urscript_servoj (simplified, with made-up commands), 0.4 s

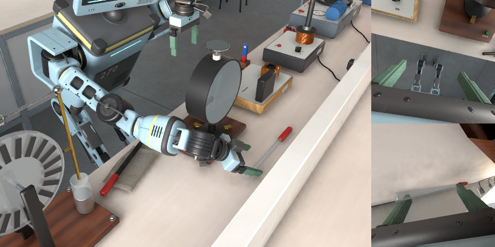R joints 108 11 -49 26 96 -56 131, 812 -125 24, 50 68 -53, -75 65 13, 96. L joints 155 17 -87 90 123 -102 78, 430 36 241, 0 0 -100, 0 -100 0, 110. Torso joints 353. Camera 1143 -936 820, -47 64 -61, 81 59 1
right: servoj([1.8900, 0.1897, -0.8587, 0.4544, 1.6776, -0.9773, 2.2794])
right: rq_move(34)
left: servoj([2.7083, 0.2976, -1.5198, 1.5759, 2.1553, -1.7762, 1.3558])
left: rq_move(0)
set_torso([0.353])

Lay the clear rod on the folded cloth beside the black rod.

right: servoj([1.9059, 0.2137, -0.8856, 0.4715, 1.6564, -1.0919, 2.1992])
right: rq_move(78)
